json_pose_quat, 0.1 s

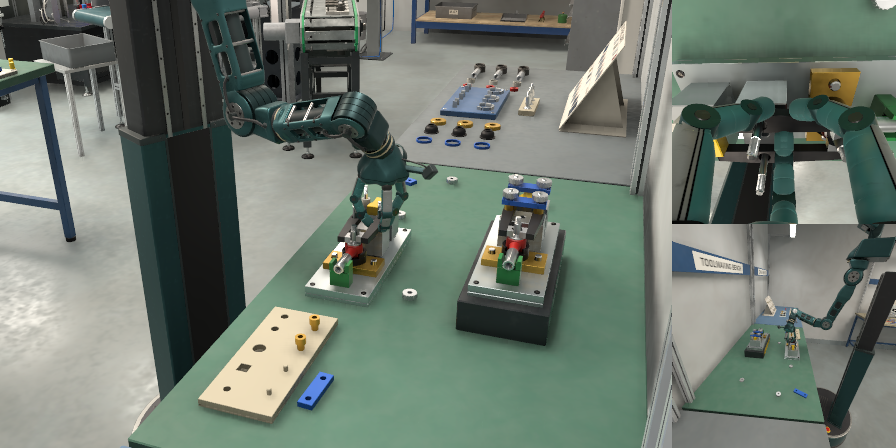R 423 127 98, -4 0 -100, -5 -100 0, 20, tips 0 -18 151, 13 7 151, -20 11 152. Base. Camera 1329 -767 699, -68 59 -43, 66 75 -2
{"arm": {"position": [0.423, 0.127, 0.098], "rotation": [0.001, -0.999, 0.026, 0.018], "gripper": 0.020, "thumb": [0.000, -0.018, 0.151], "index": [0.013, 0.007, 0.151], "middle": [-0.020, 0.011, 0.152]}, "base": [0.000, 0.000, 0.000]}

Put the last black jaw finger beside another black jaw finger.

{"arm": {"position": [0.421, 0.126, 0.095], "rotation": [0.002, -0.999, 0.027, 0.018], "gripper": 0.006, "thumb": [-0.001, -0.015, 0.149], "index": [0.003, 0.008, 0.147], "middle": [-0.001, 0.004, 0.143]}}
